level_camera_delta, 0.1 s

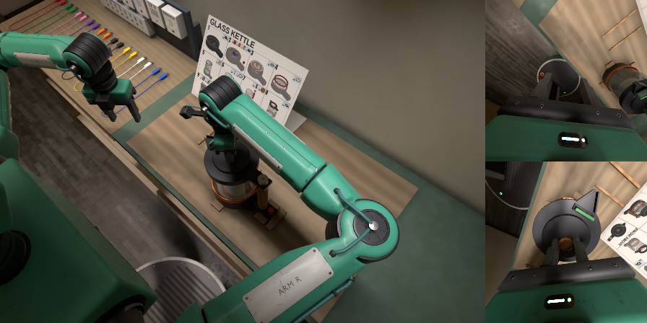R -72 687 439, 0 100 0, 5 0 100, 29. L -358 643 535, 1 100 -1, 100 -1 -9, 59. Base. Camera 916, -5 86 51, 100 6 0

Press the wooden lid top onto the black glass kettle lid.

R500500500500500500494 L500500500 B500500500
